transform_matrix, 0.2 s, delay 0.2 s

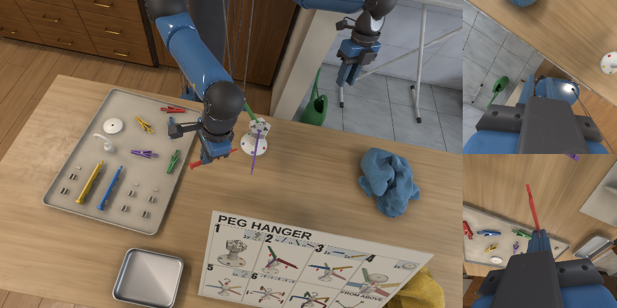R 570 -146 952, 3 -16 -99, 99 16 0, 4. L 416 320 992, 25 0 -97, 0 -100 0, 24. Camera 852 -205 1556, -41 19 -89, 24 97 9
right matrix: -0.154 0.988 0.030 0.570 0.975 0.157 -0.156 -0.146 -0.159 0.005 -0.987 0.952; gripper: 0.004
left matrix: 0.969 -0.003 0.246 0.416 -0.004 -1.000 0.001 0.320 0.246 -0.002 -0.969 0.992; gripper: 0.024

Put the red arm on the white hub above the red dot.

right matrix: 0.281 0.957 -0.071 0.557 0.942 -0.290 -0.168 -0.030 -0.182 -0.020 -0.983 0.981; gripper: 0.000
left matrix: 0.969 -0.003 0.247 0.416 -0.004 -1.000 0.001 0.320 0.247 -0.001 -0.969 0.992
